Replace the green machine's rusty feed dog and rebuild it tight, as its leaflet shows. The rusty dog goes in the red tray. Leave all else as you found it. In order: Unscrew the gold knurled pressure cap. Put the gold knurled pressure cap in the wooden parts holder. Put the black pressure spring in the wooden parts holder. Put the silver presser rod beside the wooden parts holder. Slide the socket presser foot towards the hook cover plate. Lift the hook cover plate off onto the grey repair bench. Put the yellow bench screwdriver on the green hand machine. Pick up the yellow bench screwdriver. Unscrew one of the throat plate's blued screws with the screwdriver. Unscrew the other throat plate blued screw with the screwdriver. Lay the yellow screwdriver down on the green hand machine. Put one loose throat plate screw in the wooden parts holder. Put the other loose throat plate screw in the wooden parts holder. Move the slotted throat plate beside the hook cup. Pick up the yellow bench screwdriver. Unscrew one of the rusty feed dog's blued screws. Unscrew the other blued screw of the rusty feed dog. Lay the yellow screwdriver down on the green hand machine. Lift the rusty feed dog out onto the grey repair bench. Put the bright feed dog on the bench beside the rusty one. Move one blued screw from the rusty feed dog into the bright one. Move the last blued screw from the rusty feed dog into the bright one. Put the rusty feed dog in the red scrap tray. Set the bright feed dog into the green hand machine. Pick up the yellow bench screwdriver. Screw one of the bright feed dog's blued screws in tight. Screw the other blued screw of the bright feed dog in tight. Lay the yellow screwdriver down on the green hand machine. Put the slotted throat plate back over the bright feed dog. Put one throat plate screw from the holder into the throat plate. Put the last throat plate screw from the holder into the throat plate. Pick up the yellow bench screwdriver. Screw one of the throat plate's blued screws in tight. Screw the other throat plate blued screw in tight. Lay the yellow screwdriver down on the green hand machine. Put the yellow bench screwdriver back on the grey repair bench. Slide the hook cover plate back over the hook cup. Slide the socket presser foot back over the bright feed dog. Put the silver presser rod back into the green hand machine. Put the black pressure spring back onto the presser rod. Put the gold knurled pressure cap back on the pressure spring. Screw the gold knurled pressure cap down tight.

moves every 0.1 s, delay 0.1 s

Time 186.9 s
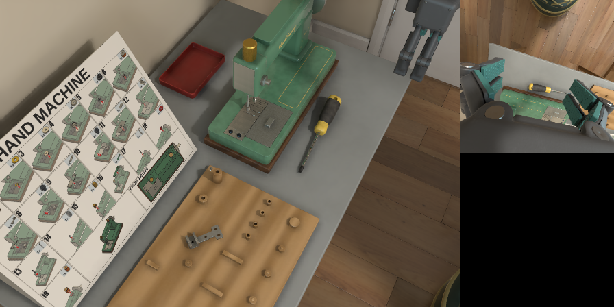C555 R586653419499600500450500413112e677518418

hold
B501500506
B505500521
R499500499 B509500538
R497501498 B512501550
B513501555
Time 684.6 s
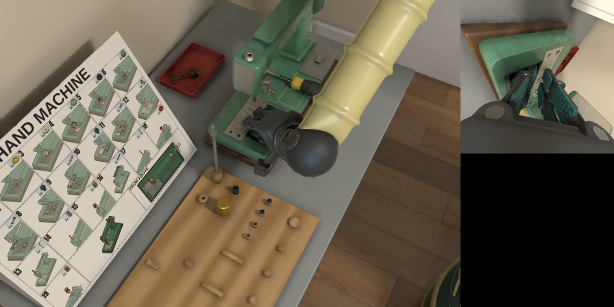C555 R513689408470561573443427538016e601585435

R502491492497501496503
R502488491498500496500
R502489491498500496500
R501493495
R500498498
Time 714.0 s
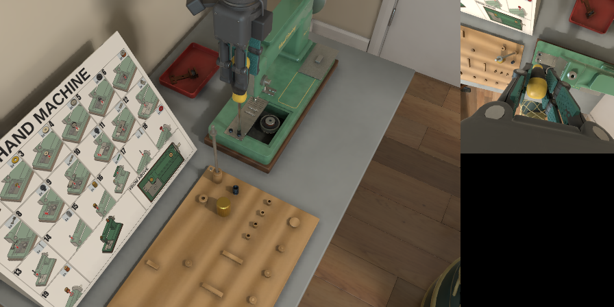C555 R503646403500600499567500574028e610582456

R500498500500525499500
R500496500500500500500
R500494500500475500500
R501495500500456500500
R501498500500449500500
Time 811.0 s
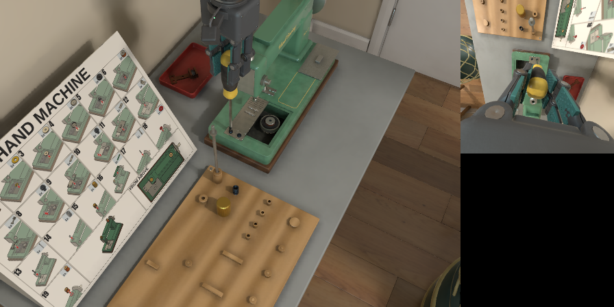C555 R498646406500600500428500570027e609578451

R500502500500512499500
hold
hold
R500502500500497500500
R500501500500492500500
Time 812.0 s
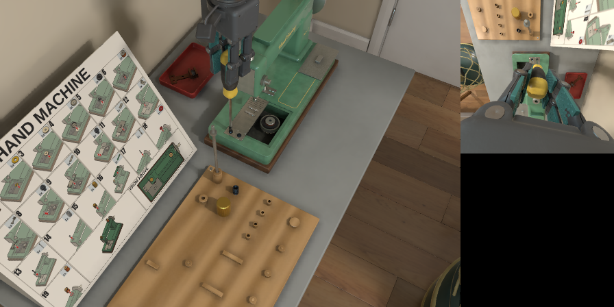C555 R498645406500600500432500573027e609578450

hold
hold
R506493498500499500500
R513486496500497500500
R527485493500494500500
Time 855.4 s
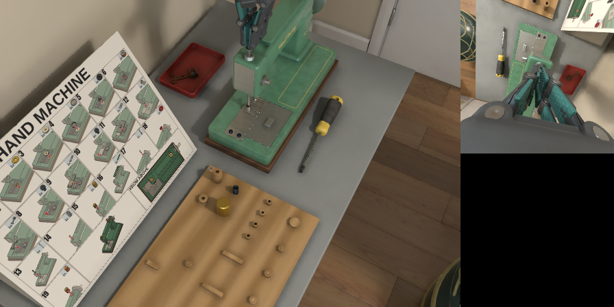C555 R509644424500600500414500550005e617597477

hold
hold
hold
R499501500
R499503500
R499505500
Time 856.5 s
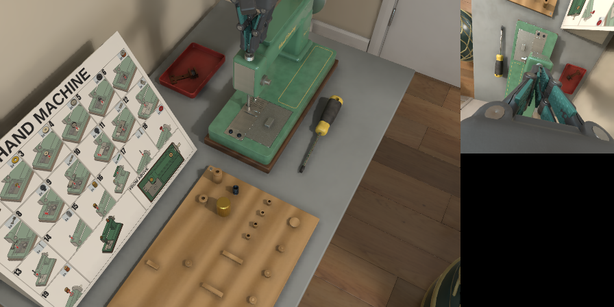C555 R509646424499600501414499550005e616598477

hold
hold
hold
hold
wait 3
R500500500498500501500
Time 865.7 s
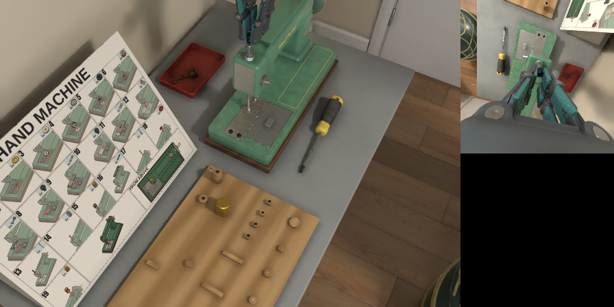C555 R509642424500600501413500549012e617595476

R500505499
R500505499
R500500500
hold
hold
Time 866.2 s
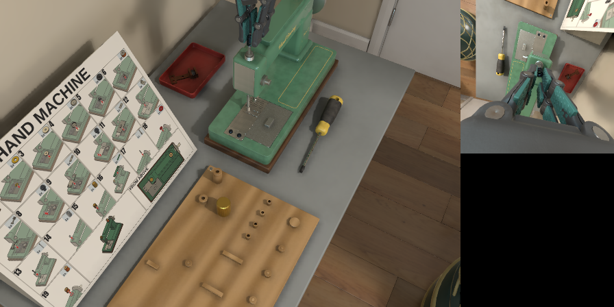C555 R509642424500600500413500549012e617596476

hold
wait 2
R501499499
R501499498
R500499498
R500500499
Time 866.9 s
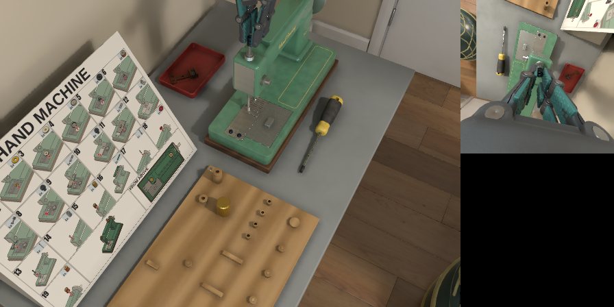C555 R509642424500600500413500549012e617596476

R500502500
R500503500
R500503500
R500504500
R500504500
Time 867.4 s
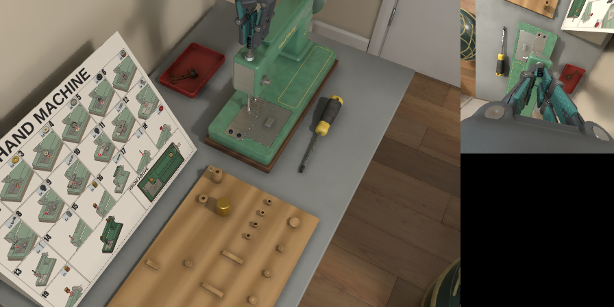C555 R509644424500600500413500549012e617596477

R500505500
R500505499
R500504499
R500504500
R500504500
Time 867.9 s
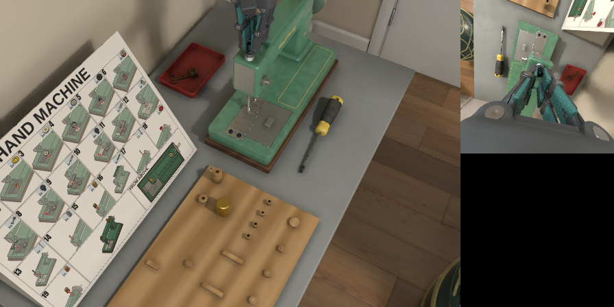C555 R509647424500600501413500549012e617598477

R500504500
R500500500
hold
hold
hold
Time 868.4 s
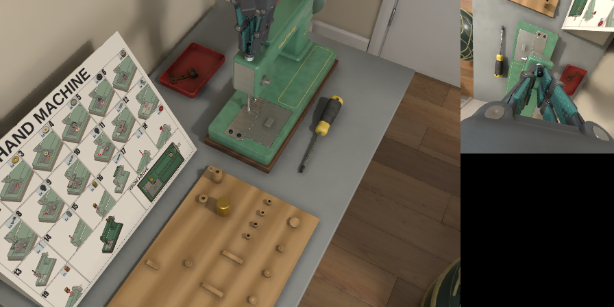C555 R509647424500600500413500549012e617598477

hold
hold
R500500500500500500514
R500500500501500500510
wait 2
R501498499
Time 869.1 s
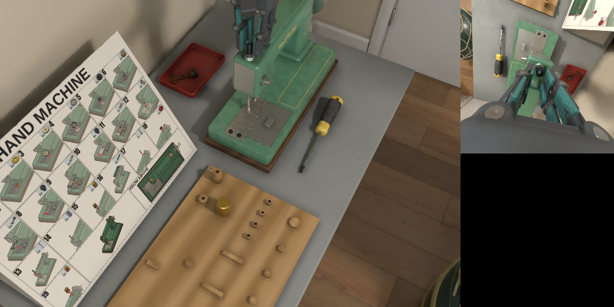C555 R509647424500600501413499549022e617597477

R500489498500499500500
R499480494500498500506
R497482476500492500500
R493491455500485500509
R490499441500480500500
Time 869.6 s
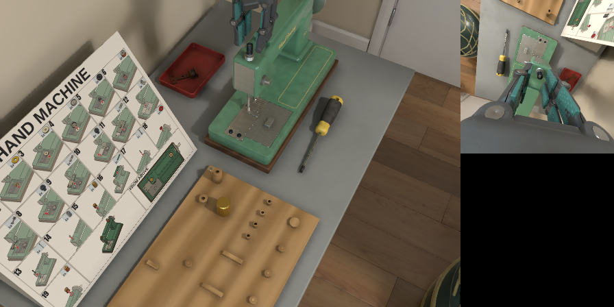C555 R508640414500600501408499538035e613594470

R489505437500477500505
R488516440499475500500
R487529445499474500500
R487542453500474500500
R487550460500475501504
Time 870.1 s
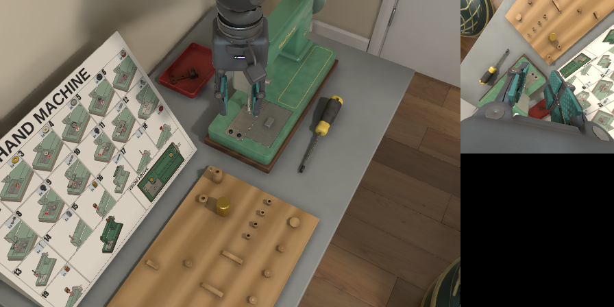C555 R501652383501600501400501491040e600601449

R487554465499475501500
R487555468499476501500
R489551473500479501500
R492545478500483501500
R495534488500490501500
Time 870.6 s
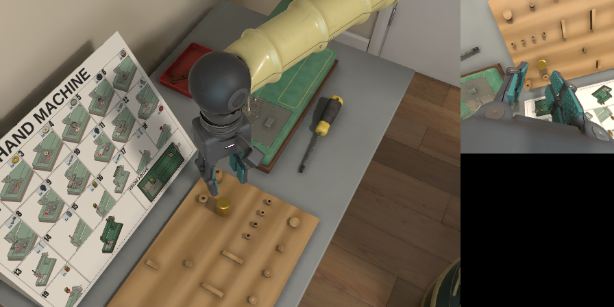C555 R494680366500600500413501451044e592617435

R498523496
R500511501
hold
hold
hold
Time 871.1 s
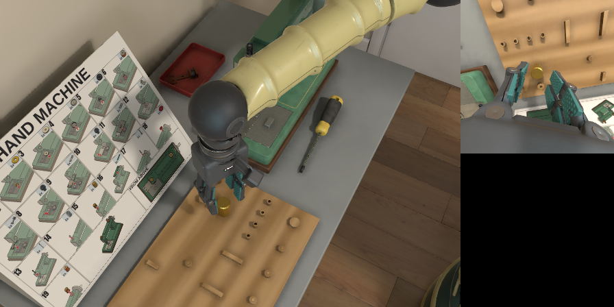C555 R494687365500600500414500449044e592621434

R501510500500500500503
R502520499500500500496
R502522499
R501517499
R501509499
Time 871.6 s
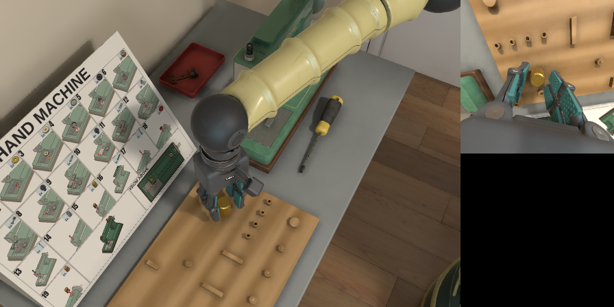C555 R494695365500600500414500449040e591625434

hold
hold
R500500500500500500476
hold
hold
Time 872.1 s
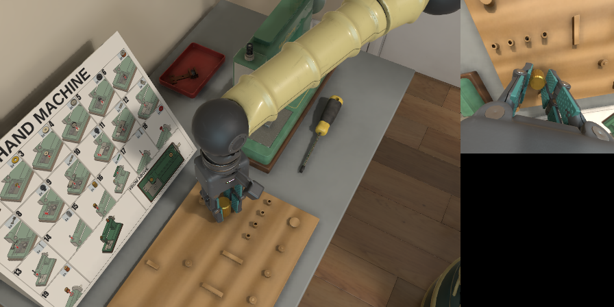C555 R494696365500600500414500449024e591625434

hold
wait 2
R501500499500500500490
hold
R500500500
hold
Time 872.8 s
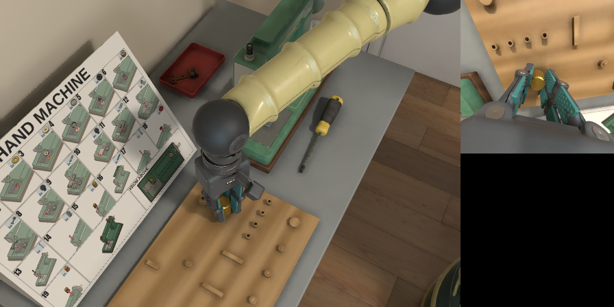C555 R495696365500600500414500449023e591625434

hold
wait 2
R500493500
R500486500500499500500
R501479502500495500500
R501473504500490500500
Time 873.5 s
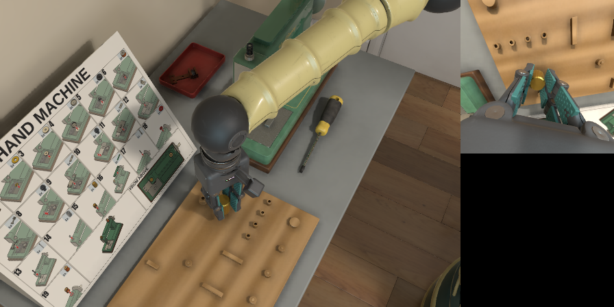C555 R495693365500600500415500448023e592624434

R501461507500484500500
R502451510500479500500
R503443517500476500500e507476512
R506443525500474500500e509477518
R509450535500473500500
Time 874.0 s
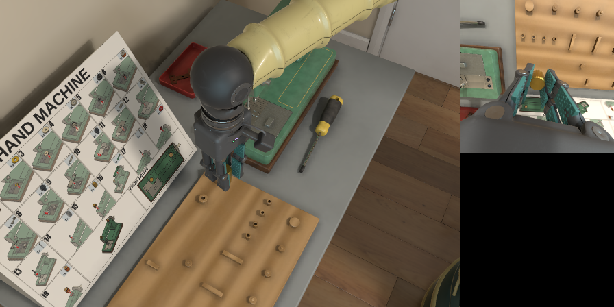C555 R496667371499600500440500420023e595610441

R511456543500473500500
R513459548500474500500
R514462550500475499500
R513465550500477499500
R512470550501479500500
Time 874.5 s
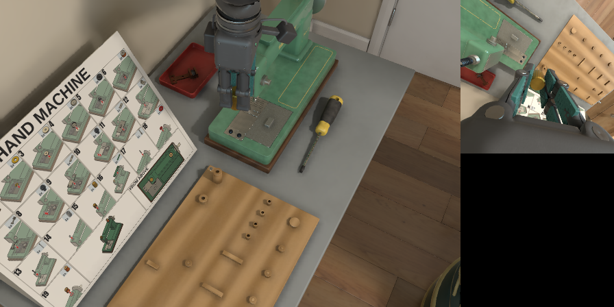C555 R503643396499600499486499401023e605601461

R510483549501486500500
R509496545500494499500
R505502533500498499500
R503502521
R502501509
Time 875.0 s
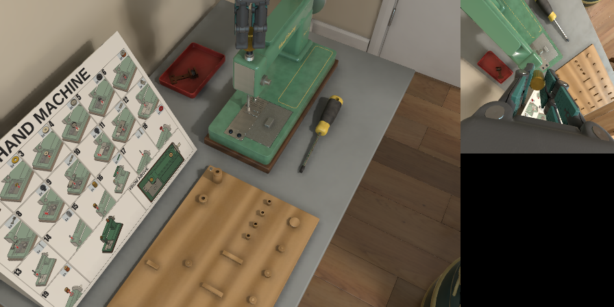C555 R507638418500600499504499400023e612600472

hold
hold
hold
R500504500
R499509499
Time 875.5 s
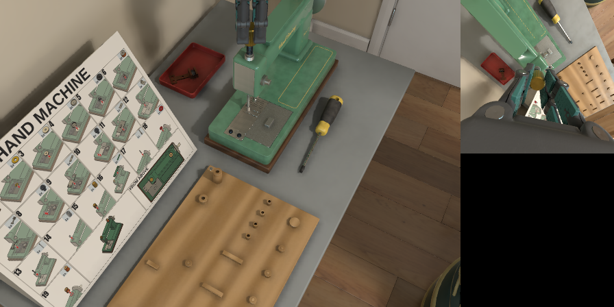C555 R508638420500600500504500400023e613601474

R499511499
R499509499
hold
R500501500
hold
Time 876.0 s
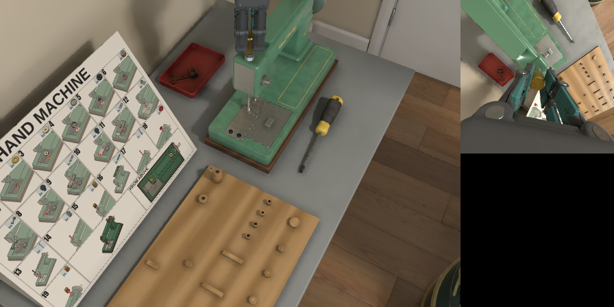C555 R507643420500600500504500400023e613602474

hold
hold
R500501499
R500504499
R500505500
R500505500
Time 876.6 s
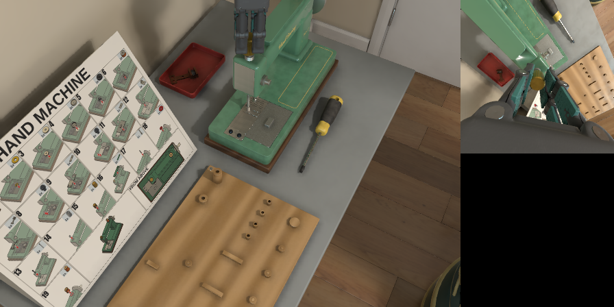C555 R507644420500600500504500400023e613603474

R501505500
R501505500
R500504500
R499504499
R500499499500500500500
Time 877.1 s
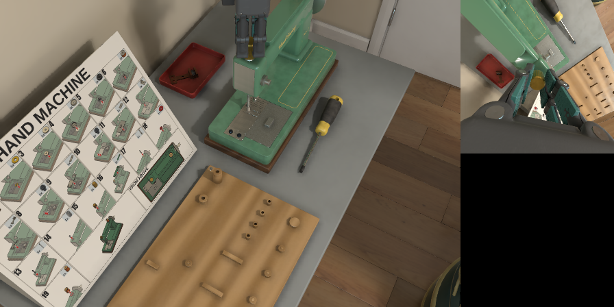C555 R507647420500600500504500400023e613604475

R499499499
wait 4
R500500500
hold
hold
hold
R499500499500512501505
R499500498499525501500
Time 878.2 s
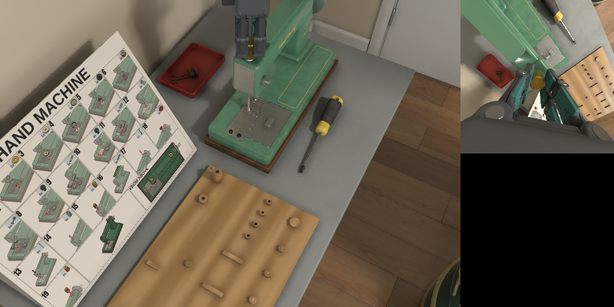C555 R507647420500600500502500400023e613604475

R499500498499537500500e503483497
R499500499500545500500
R499500499500549500500
R499500499500550500500
R499500499500550500500
